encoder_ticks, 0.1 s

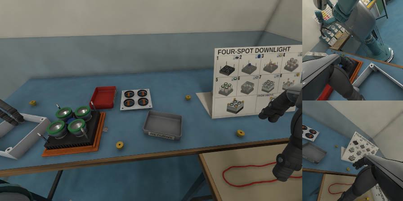R joints 119 28 -62 133 86 -115 99, 399 -93 251, 0 0 -100, 100 0 0, 96, tips 15 -12 123, 21 106 124, 4 106 125. L joints 92 116 -77 81 130 -107 -109, 219 597 124, 0 -1 -100, -16 99 -1, 96, tips 15 17 121, 21 -104 125, 4 -104 125. Torso joints 178. Base. Camera 201 39 438, 67 35 -66, 46 -89 0
3405,2371,1343,3562,3031,735,3175,96,15,-12,123,21,106,124,4,106,125,3096,3373,1168,2972,3530,830,806,96,15,17,121,21,-104,125,4,-104,125,178,0,0,2048

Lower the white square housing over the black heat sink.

3405,2371,1343,3562,3032,735,3175,96,15,-12,123,21,106,124,4,106,125,3103,3376,1095,2902,3523,874,753,96,15,12,123,21,-104,125,4,-103,125,178,0,0,2048
